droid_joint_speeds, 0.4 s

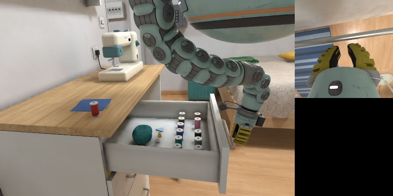R joints 120 7 23 13 50 -32 -147, -32 -146 607, 23 1 -97, 0 -100 -1, 21. Torso joints 514. Camera 129 534 1002, 24 -91 -33, -97 -23 -7

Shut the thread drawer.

[0.04, -0.04, -0.01, 0.06, 0.08, -0.02, 0.11, 0.77, 0.000]
